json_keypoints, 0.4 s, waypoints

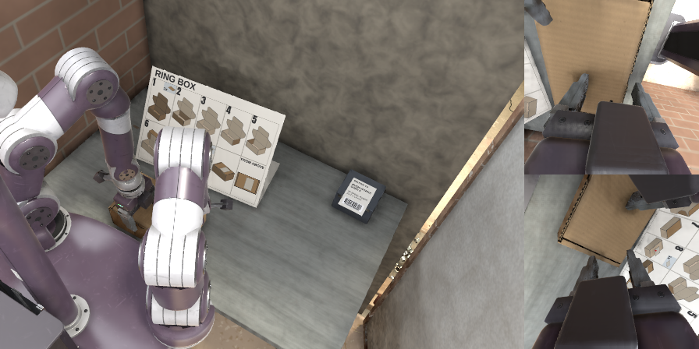R 333 -3 991, 33 35 -88, 57 67 47, 54. L 281 107 956, 7 -5 -100, -100 0 -7, 81. Base. Camera -202 -430 2056, 56 24 -79, 49 -87 9
{"right": {"points": [293.9, -44.9, 1096.4, 311.8, -28.2, 973.2, 354.2, 21.3, 1008.3]}, "left": {"points": [272.2, 113.8, 1075.5, 230.6, 107.2, 952.4, 330.9, 107.2, 959.6]}, "base": [0.0, 0.0, 0.000]}

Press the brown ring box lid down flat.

{"right": {"points": [293.2, -44.4, 1095.7, 311.2, -27.2, 972.6, 353.9, 21.8, 1008.0]}, "left": {"points": [270.9, 114.6, 1070.5, 229.4, 107.4, 947.5, 329.5, 107.6, 954.6]}}
